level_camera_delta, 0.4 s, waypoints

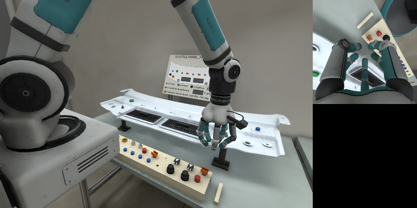R 208 301 460, 1 100 0, -80 1 60, 36, tips 0 -26 146, 25 -8 146, 15 21 147, -15 21 146, -25 -8 146. Base. Camera 485, 0 33 95, 100 -1 0

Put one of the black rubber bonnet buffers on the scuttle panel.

R402585477500515501501t500500500i500500500m500500500r500500500l500500500
